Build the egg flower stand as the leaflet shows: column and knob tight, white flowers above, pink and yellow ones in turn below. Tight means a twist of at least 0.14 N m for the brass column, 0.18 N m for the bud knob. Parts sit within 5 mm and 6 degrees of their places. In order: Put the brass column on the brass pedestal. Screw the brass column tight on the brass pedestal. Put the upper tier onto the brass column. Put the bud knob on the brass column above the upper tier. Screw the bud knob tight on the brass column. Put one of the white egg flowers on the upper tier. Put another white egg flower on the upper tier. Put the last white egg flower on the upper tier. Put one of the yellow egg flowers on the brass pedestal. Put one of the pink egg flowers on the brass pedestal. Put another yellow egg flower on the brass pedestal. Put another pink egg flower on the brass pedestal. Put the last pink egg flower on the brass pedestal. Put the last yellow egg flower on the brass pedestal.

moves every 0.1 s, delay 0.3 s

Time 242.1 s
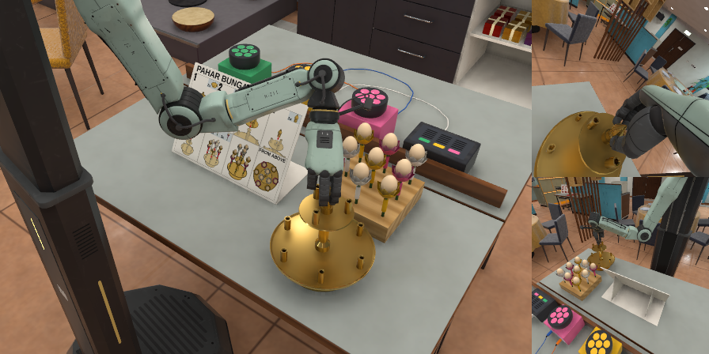C541 R535703469500600495493495400021t518534649i531575649m508574650r487552568e451675504

Rt502506499m500497499
Rt501502500i500499500m500499500
Rt500499500i500501500m500501500
hold
Rt500499500i500502500m500501500
Rm500501500
Rt500497500i500504500m500504500
Rt501493499i500507500m500510499r500498504
Rt501491500i500510501m500512500r500497507
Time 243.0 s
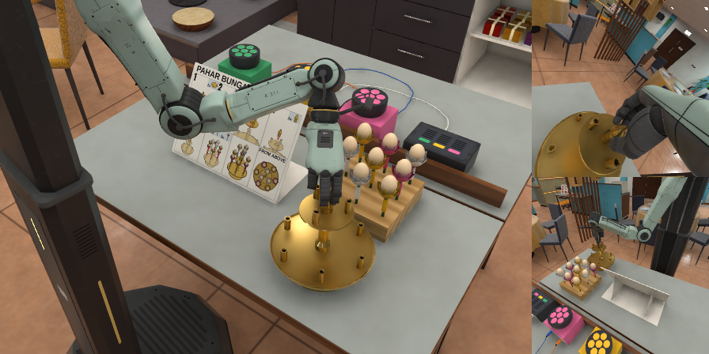C541 R535703469500600496493496400024t518532649i531576650m508575650r487552568e452675504

Ri500509500r500497508
Rt501497500r500499507
Rr500500505
Ri500501500
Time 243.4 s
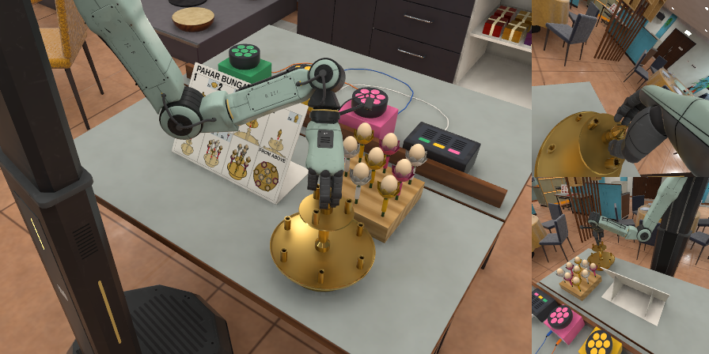C541 R535703469500600496493496400041t519525649i531584650m509586650r487549573e452675504

Rr500500502
R500500500500498500500
R500500500500490500500
R500500500500481500500
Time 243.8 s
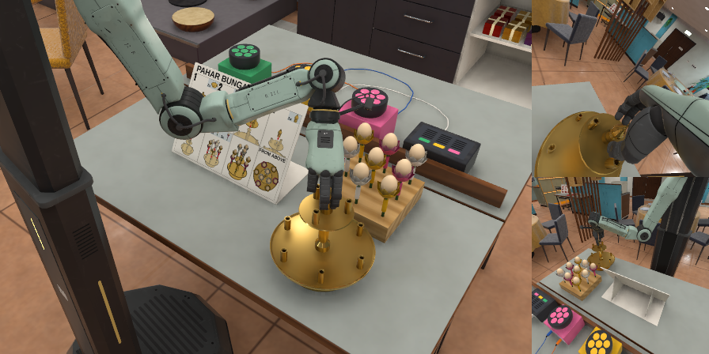C541 R535703469500600496493496400045t520524648i531588650m509588650r487549579e452675504

R500500500500471500500
R499500500500463500500
R499500500500461500500
R499500500500461499500
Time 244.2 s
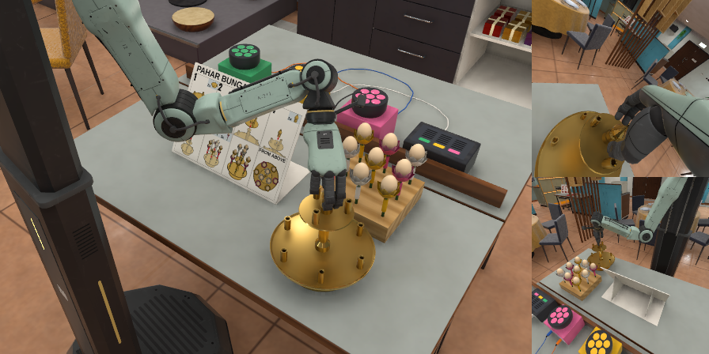C541 R535703469500600496514496401045t520524648i531588650m509588650r487548579e448676504

R500500500501463499500
R500500500501464499500
R500500500500465499500
R500500499500466499500
